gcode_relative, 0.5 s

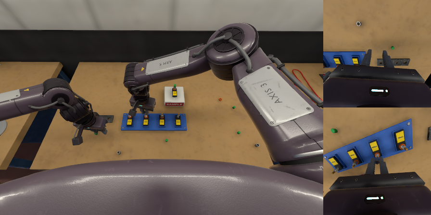R 450 89 92, 0 0 -100, 26 96 0, 13. L 335 289 115, 0 0 -100, 10 100 0, 32. Base. Head 0 60. Camera 123 3 702, 50 0 -86, 0 -100 0

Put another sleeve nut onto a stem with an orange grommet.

T1 G91 G1 X-0.1 Y0.5 Z-24.3 A0.0 B0.0 C0.0 S0.2
